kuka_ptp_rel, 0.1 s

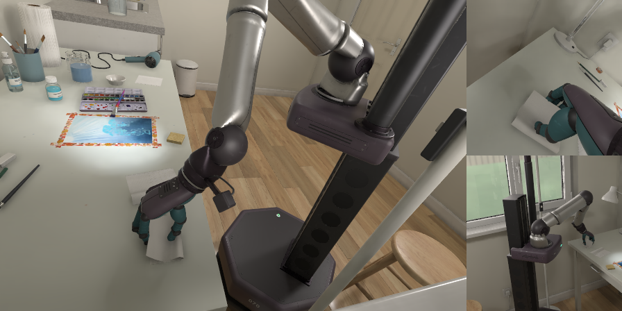R joints -47 68 40 94 65 -41 -67, 228 544 15, -6 1 -100, 68 73 -3, 22, tips 16 29 124, 21 66 125, 4 67 125, -13 62 122, -28 65 109. Torso joints 673. Camera 22 784 457, 30 -77 -57, -86 -48 19

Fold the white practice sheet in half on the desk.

PTP_REL {A1 0.98, A2 1.06, A3 1.79, A4 -2.91, A5 8.27, A6 -0.99, A7 -9.08}
GRIP(17.8)
SET_thumb({thumb_x 0.4, thumb_y 1.7, thumb_z -1.2})
SET_ring({ring_x 0.0, ring_y -1.6, ring_z 0.0})
